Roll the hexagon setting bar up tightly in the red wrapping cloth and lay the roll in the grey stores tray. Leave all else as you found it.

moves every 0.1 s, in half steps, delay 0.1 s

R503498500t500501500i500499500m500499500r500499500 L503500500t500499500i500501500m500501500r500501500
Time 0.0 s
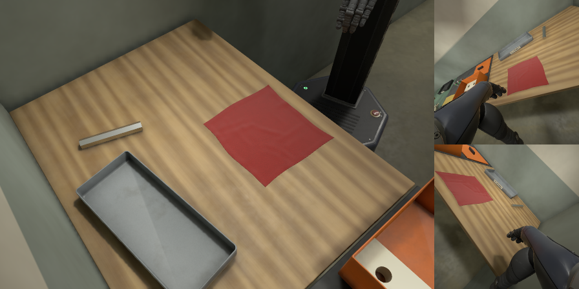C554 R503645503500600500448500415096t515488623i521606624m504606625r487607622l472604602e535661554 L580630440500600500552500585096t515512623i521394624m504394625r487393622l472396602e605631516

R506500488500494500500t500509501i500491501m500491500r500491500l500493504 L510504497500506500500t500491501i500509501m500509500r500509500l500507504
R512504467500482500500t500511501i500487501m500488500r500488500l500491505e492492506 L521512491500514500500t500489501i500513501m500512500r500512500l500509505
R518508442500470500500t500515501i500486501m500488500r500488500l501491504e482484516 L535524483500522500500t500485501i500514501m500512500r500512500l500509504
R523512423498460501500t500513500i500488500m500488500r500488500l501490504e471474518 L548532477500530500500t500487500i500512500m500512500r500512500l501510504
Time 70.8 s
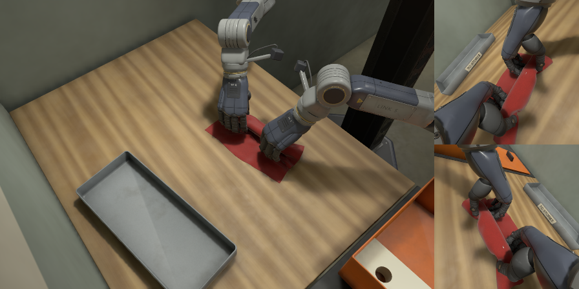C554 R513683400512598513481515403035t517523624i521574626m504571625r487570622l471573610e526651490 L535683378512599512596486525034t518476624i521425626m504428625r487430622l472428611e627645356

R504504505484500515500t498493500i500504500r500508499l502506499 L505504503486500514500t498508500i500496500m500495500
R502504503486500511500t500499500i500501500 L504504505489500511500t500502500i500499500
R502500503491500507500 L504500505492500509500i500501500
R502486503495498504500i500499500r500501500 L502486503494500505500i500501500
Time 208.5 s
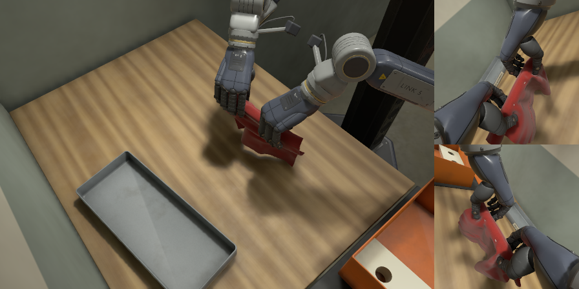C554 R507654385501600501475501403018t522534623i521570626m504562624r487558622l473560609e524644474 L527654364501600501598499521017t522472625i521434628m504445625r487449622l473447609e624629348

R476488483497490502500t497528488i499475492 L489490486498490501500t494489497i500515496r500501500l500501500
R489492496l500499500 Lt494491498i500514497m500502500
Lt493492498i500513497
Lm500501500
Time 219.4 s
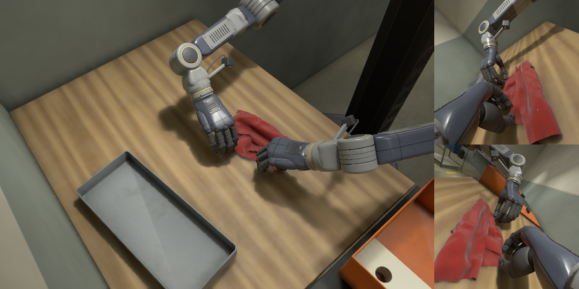C554 R500684382512597479551476418014t516535623i521564625m504563625r487562622l472564609e526644471 L530684363479597512585525454014t517466623i521437626m504436625r488436622l472434610e637648356

R485504520500492500500r500498500l501498500 L508506478499506498500t495511502
R486502518500492500500t499498501i500499500m500499500 L511506479500506500500t495512502
R489502519500494500500t498489503i500504501m500502501r500504500l500503500 L512506480500506500500t495513502
R491502517500494500500t498486503m500502501r500506500l500506500 L512506483500506500500t495513502
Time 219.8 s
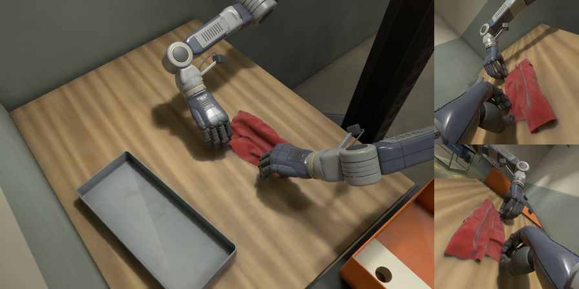C554 R497685386514597480556475421004t517541621i521559624m504561624r487558622l473560609e524642471 L532684359480597513583524449014t516466623i521437626m504436625r488436622l472434610e636647355

R494504512t498484504r500505500l500505500 L509506488t495514502
Rt498484503 Lt496514502
Rt498485503
Rt498484503 Lt497514502
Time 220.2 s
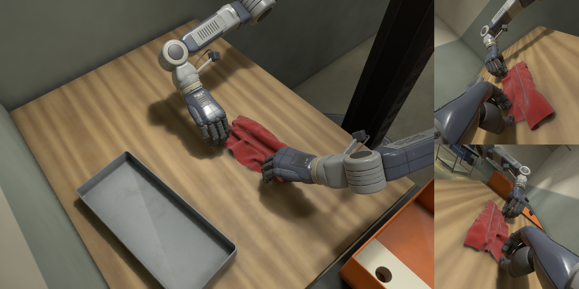C554 R495684388514597479558475422012t516537623i521563625m504563625r487564622l473566609e523640471 L533684357480597514581525447016t514468624i521437626m504436625r488436622l472434610e636646355

Rt497484503
R501504502t498474502i500508500m500508500r500508500l500509500 L502502499t497523501i500492500m500492500r500492500l500493500
R503496500t498469501i500511500m500511500r500510500l500510500 L501494502t497528501i500489500m500489500r500490500l501490500
R504494499504500502500t498469500r500510500l500510500 L500490503498500497500t498527500i500490500r500490500
R504498499508500504500t498476499 L500494503495500494500t499520499r500495500
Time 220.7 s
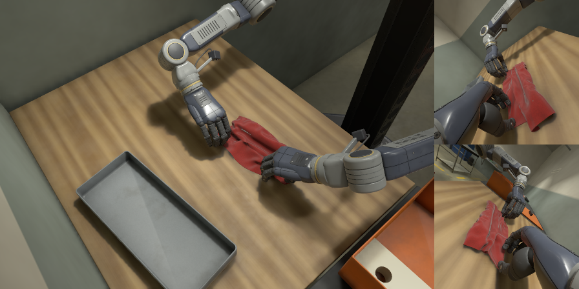C554 R496683388514597480558475422032t515523624i521569625m504570625r487570622l473572610e523640471 L533683357480597514581525447034t513479625i521431626m504430625r488430622l472428610e636646355

R508498497511500507500 L497496505493502491500
R512498493512500509500t499491500 L492496509490502487500t502495500
R513496490514500512500t499499500 L490496510490500485500t502485500
R513494490516500513500t501514501 L490494513489500483500t502484500
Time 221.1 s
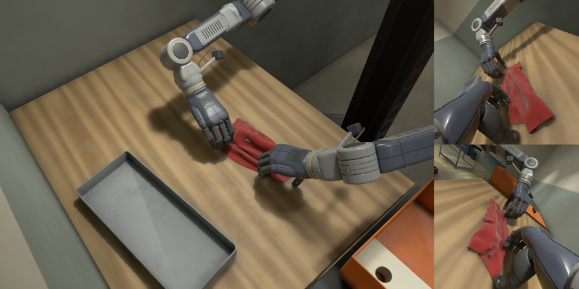C554 R497683387510599487559484421059t514501624i521574625m504574625r487575622l473577610e523640470 L532682357487599509582516446057t513498624i521426626m504426625r488425622l473424610e634642353

R514494492514500512500t501517500 L493496511488500484500
R512494493512500509500t501515500 L495496509491500489500t501495500
R508496497508500507500t501508500 L495496507495500494500
R504498499 L500498503498500497500
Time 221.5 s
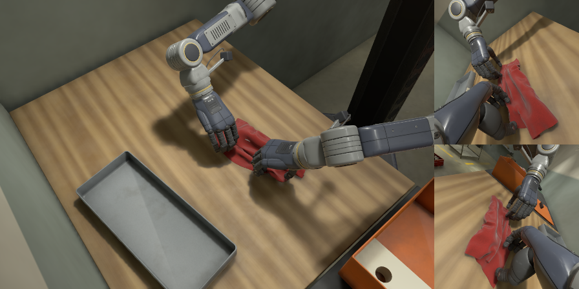C554 R498682385501600498559498420043t514516624i521574625m504574625r487575622l473577610e523638467 L531682359498600501583502445041t515482624i521426626m504426625r488425622l473424610e628637350

hold
hold
R495502507500510500500 L498502501500492500500
R489504509500520500500 L494506499500484500500e502498499
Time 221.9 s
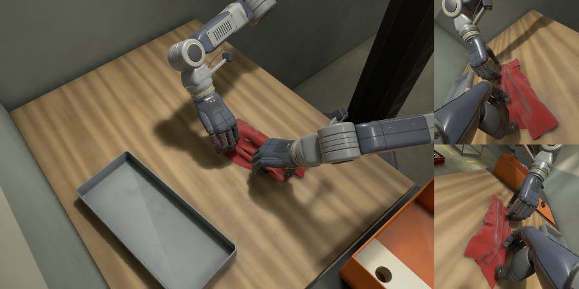C554 R499682384500600500559500419040t515519624i521574625m504574625r487575622l473577610e523637467 L530682359500600500584500446040t515481624i521426626m504426625r488425622l473424610e627636350

R489504509499524498500 L496506501500486500500
R491506507499520498500 L497506500500490500500
R497510505500512500500 L500510500
R500512503 L502510499
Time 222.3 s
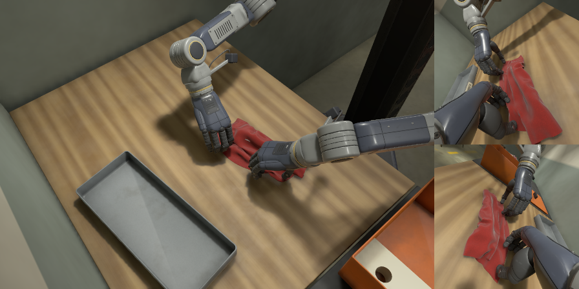C554 R496684386500600500545500411040t515519624i521574625m504574625r487575622l473577610e524641471 L529684359500600501589500454040t515481624i521426626m504426625r488425622l473424610e628637350

L501506502
hold
L501502502
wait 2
R501504502 L501504502i500499500
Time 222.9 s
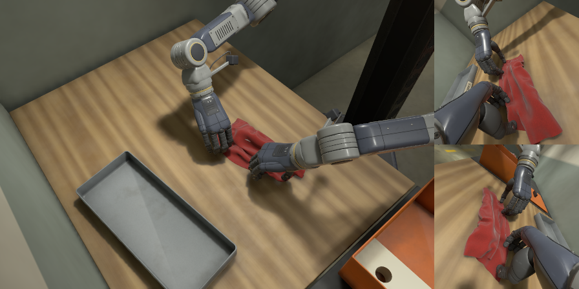C554 R496685386500600500544500410040t515519624i521574625m504574625r487575622l473577610e524642471 L529685359500600501589501454040t515481624i521426625m504426625r488425622l473424610e628637351

hold
R501506504 L501506502
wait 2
R501506502 L503506500i500498500
hold
Rt499500500
Rt500504500i500497500m500496500r500495500l500497500 L501506502t500496500i500502501m500504500r500504500l499502500
R501506502i500496500r500494500l500496500 L500506503t500495500i500503501m500505500r500505500l499503500
R502506499i500496500m500496500r500494500 Li500504500m500505500r500505500
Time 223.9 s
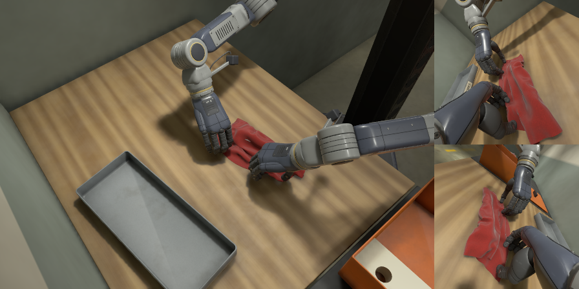C554 R496685386500600500544500410039t515519624i521574625m504574625r487574622l472577610e524641471 L529685359500600501589501454039t515480624i521426625m504426625r488426622l473424610e628638351

R503506498t500505500i500496500m500495500r500494500l500496500 L500508503t500495500i500505500m500505500r500505500l500504500
R505506496i500496500r500494500l500496500 L497508502t500496500i500505500m500505500r500505500l500505500
R505506496t500505500i500496500m500495500r500494500l500496500 L497506502t500496500m500505500r500505500
R505506496t500505500i500496500m500495500r500494500l500495500 L500506503t500496500i500505500m500505500r500505500l500506500
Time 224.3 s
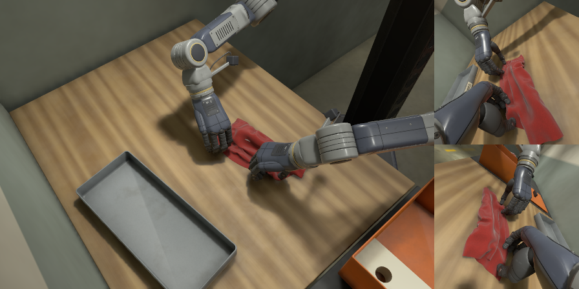C554 R496685385500600500544500410031t515522625i521568625m504568625r487566622l472571610e524641470 L528685359499600501589501454028t515475624i521431625m504433625r488433622l472429610e627638351

Rt500506500i500496500m500495500r500494500l500495500 L500506503t500495500i500505500m500505500r500505500l501506500
R506506498t500506500i500496500m500495500r500494500l500494500 L500508503t499495500i500505500m500505500r500505500l501506500
R505506496t500507500i500496500m500495500r500494500l500494500 L498508501t499495500i500505500m500505500r500505500l500507500
R505508496t501507499i500496500m500495500r500494500l500494500 L498508501t499495500i500505500m500505500r500505500l500506500
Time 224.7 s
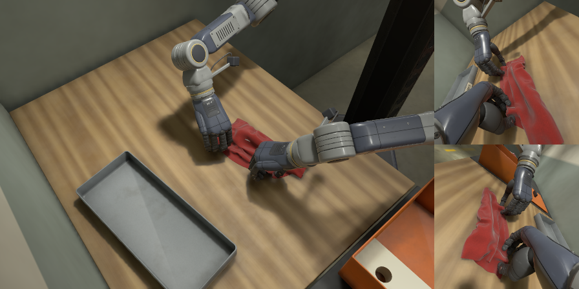C554 R497685384500600500544500410023t514525625i521564625m504562625r487559622l472565610e524641470 L527685360499600501589501454018t516470625i521435625m504439625r488439622l473436610e626637351

R505508496t501507499i500496500m500495500r500494499l500494500 L498508501t500494500i500505500m500505500r500505500l500506499
R505506496t501507499i500496500m500495500r500494499l500494500 L500508503t500494500i500506500m500505500r500505500l500507499
R503506498i500496500m500495500r500494500l500494500 L500508503t500493500i500506500m500505500r500505500
R503506498t500504500i500496500m500495500l501494500 Lt499493500i500507500m500505500r500505500l500505500
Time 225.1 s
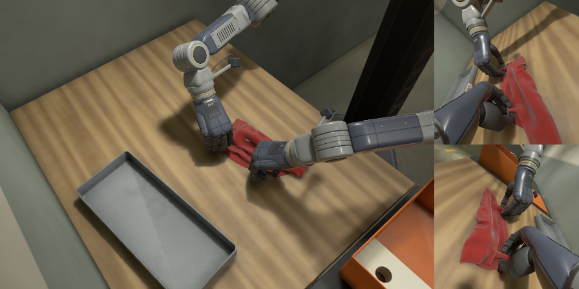C554 R497685383500600500544500410011t515532624i521559625m504556625r487551621l472558610e524641469 L526684360499600501589501454008t516465625i521440626m504445625r488445622l472444609e625637351

Rt500504500i500496500m500495500l501494500 L501508502t499492499i500501499m500506500r500505500l500504500
Rt500504500i500496500m500495500l500495499 Lt499491499m500506500r500505500l500504500
Rt500505500i500495500m500495500 L503508500t500491499
Rt500505500i500495500m500496500 L503506500499500498500t501485494i500510497m501503497
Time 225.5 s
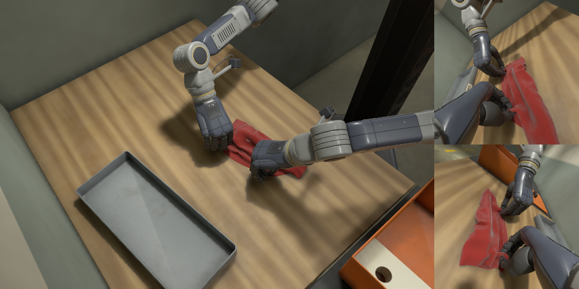C554 R498685383500600500544500410001t515536624i521554625m504551625r487547622l472550610e524641468 L526684360499600501589501454000t515461626i521442626m504450626r488451622l472450609e625637351

Rt500506500i500495499 Lt502472488i499520495m501509495
Rt501508498m500497499 Lt503463480i498525491m501511493
Rt502522492i499489496m501493497 L501508502t504465482m501508496
Rt504533484i498483492m501489494
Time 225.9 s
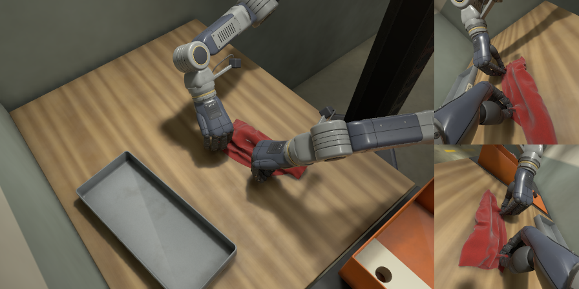C554 R498685382500600500544500410000t515536625i521551626m504549626r487547622l472549609e524641468 L526684360500600501589501454000t515456625i522443627m505456624r488453622l472451609e625637351

Rt504536482i497480491m501488494
R501508504m501489494
R502504506 L504504505
R502492509 L503492508
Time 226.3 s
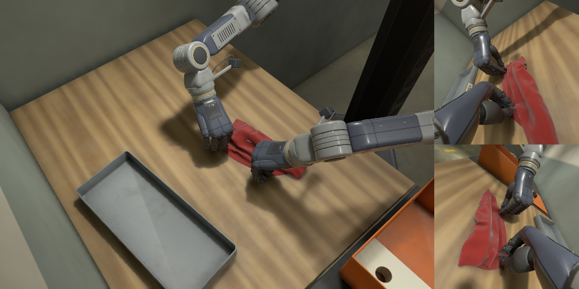C554 R497685382500600499544500410000t515538625i522550626m506549626r487547622l472549609e524641468 L526684360499600501589501454000t517455625i525443627m507456624r488453622l472451609e625637351

R500478510 L503478508
R504468512t505536482 L507468509
R507464515 L513464513
R510466515 L516466513
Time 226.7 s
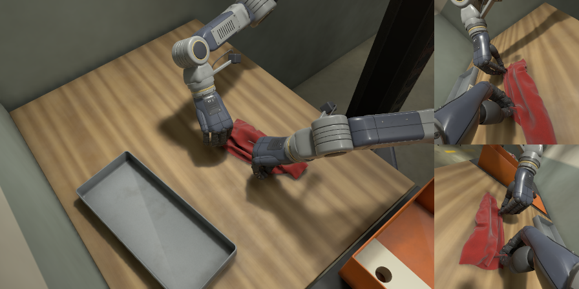C554 R498681384500600500544500410000t515538625i522551626m503547626r487547622l472549609e524641470 L527681361500600501589500454000t517455625i526443627m507456624r488453622l472451609e626636350

R508468514i496479490 L517470512
R508472514 L514474512
R507478512 L512480509
Rt504536482i496479490 L508488507
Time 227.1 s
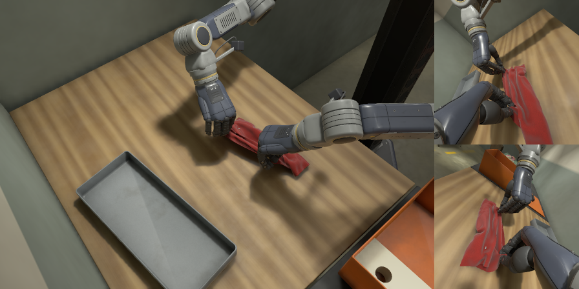C554 R500674387500600500544500410000t515539625i522551626m503547626r487547622l472549609e523642473 L530674364500600501589500454000t517455625i526443627m507456624r488453622l472451609e628635349

R501496504
hold
hold
hold
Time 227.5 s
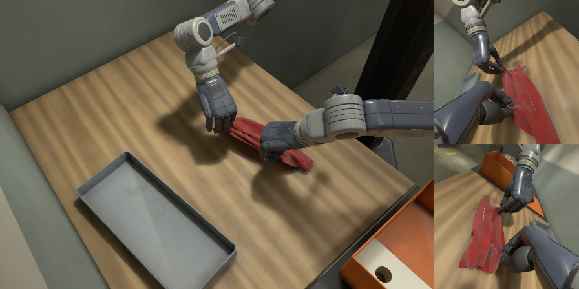C554 R500673388500600500544500410000t515539625i522551626m503548626r487547622l472549609e523642473 L531673364500600501589500454000t517455625i526443627m507456624r488453622l472451609e629634349

hold
L503498500
hold
R509492508 L508494507
R518482519 L516490518e511494494
R524478527 L523486523
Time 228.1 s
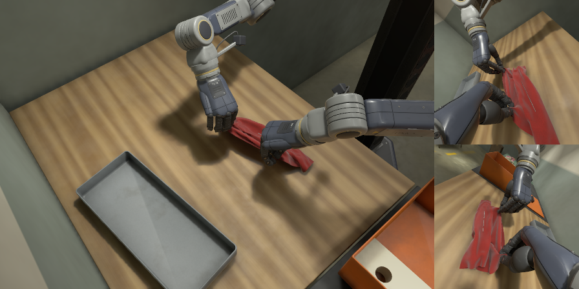C554 R501672388500600500544500410000t515539625i522551626m503548626r487547622l472549609e523642474 L532672365500600501589500454000t517455625i526443627m507456624r488453622l472451609e629634349

R525478529 L526484523
R526486530 L527490525
R528494532 L525496526
R529504531 L525500526
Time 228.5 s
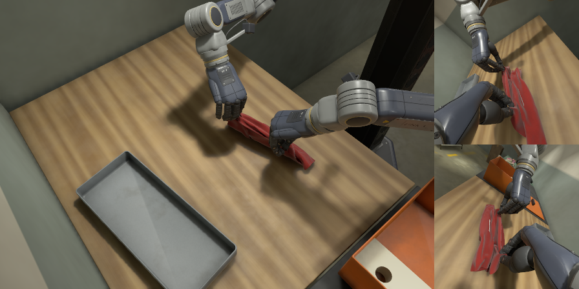C554 R507668395500600500544500410000t515539625i522551626m503548626r487547622l472549609e524646479 L537670370500600500589500454000t517454625i526443627m507456624r488453622l472451609e634634348

R526510530 L525506526
R524516527 L524512524
R521518524 L522514521
R519520521e512516521 L519518521
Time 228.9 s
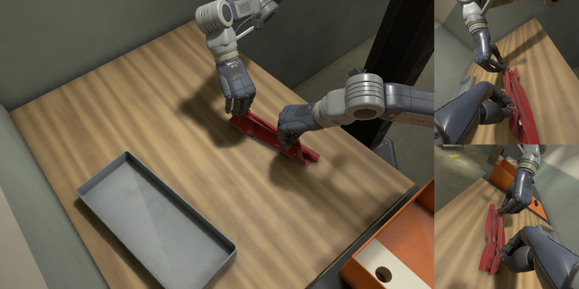C554 R512671400500600500544500410000t515539625i522551626m503548626r487547622l472549609e528652484 L542671375500600500589500454000t517454625i526443627m507456624r488453622l472451609e638637349

R518522519 L516518518
R516522518 L515516516
R515522516 L514516514e510506503
R510514513 L510510510
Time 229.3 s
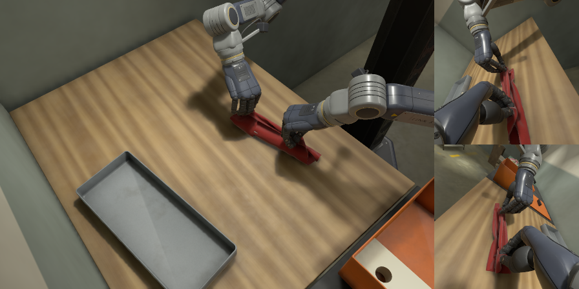C554 R516676404500600500544500410000t515539625i522551626m503548626r487547622l472549609e531656488 L545676379500600501589500454000t517454625i526443627m507456624r488453622l472451609e641641351

R505504506
L501500502
L501500502
hold
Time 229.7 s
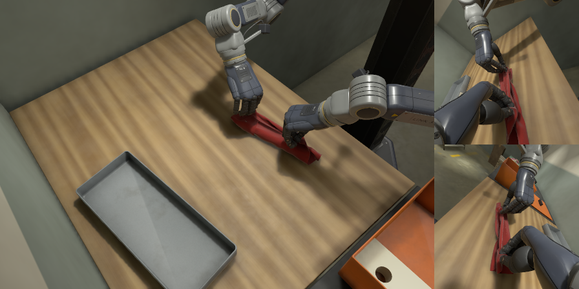C554 R517677405500600500544500410000t515539625i522551626m503548626r487547622l472549609e533658490 L546677380500600501589500454000t517454625i526443627m507456624r488453622l472451609e642641351

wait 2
R500496500 L500496500
R494482492 L497484492
R486468483 L490472485
R478466472 L481474476
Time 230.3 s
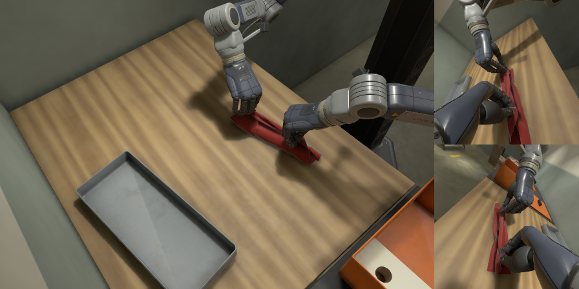C554 R516675404500600500544500410000t515539625i522551626m503548626r487547622l472549609e532657489 L545674379500600501589500454000t517454625i526443627m507456624r488453622l472451609e642640350

R472472464 L472482468
R466488460 L470494465
R463504460 L468506466
R463512463 L471514469e476492499
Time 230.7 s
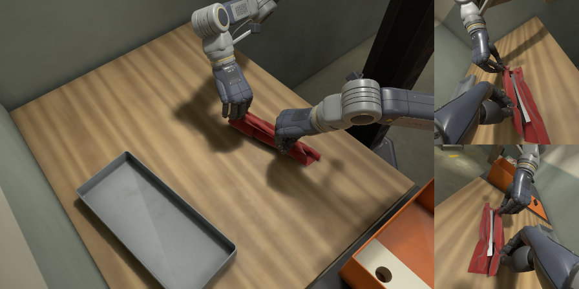C554 R509671395500600500545500410000t515539625i522551626m503548626r487547622l472549609e526649481 L539672371500600501589500454000t517454625i526443627m507456624r488453622l472451609e637637349

R467518468 L476518473
R473524473 L480522478
R480528478 L484526482
R481530482 L486526486
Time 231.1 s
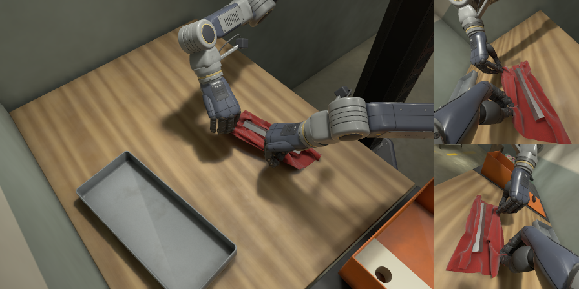C554 R502676388501600500545500410000t515539625i522551626m503548626r487547622l472549609e524644474 L533677365500600501589500454000t517454625i526443627m507456624r488453622l472451609e632636349

R482530484 L487526487
R486528486 L487524487
R489526489 L491522489
R493514495 L496512495
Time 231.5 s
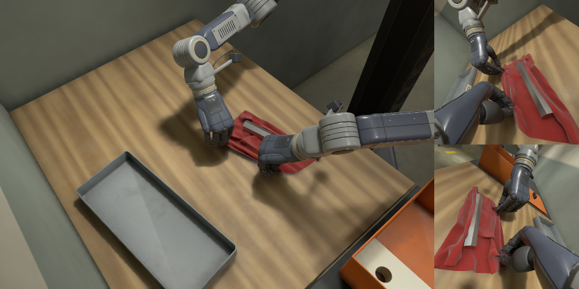C554 R498683384501600500544500410000t515539625i522551626m503548626r487547622l472549609e524642470 L530683362500600501589500454000t517454625i526443627m507456624r488453622l472451609e629638350

hold
hold
hold
R501500502 Lt502468483
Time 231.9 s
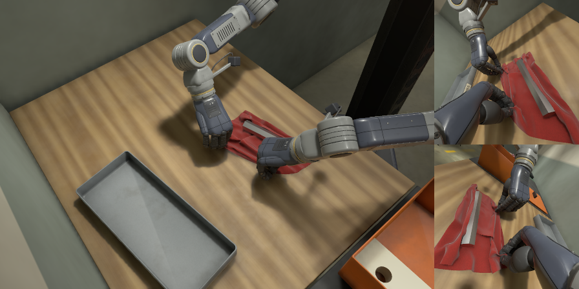C554 R497684383500600500545500410000t515539625i522551626m503548626r487547622l472549609e524641469 L530684362500600501589500454000t517454625i526443627m507456624r488453622l472451609e628638351

R499502498t503523489i498490495m501499497r500507501l498506502 L500502500t501481490i495515494m498498499r499493501l498494501
R495502497t501499498i499508500m501509499r499516501l498517502 Lt499506498i496498498m498484502r499484501l498483502
R495500497t500482499i499521499m500522501r499524500l500523501 L503502500t499520500i497486499m499475502r499476500l500477501
R496502498t500476501i499520500m500524501r500518500l501518499 L503502500t499526501i498484499r500482500
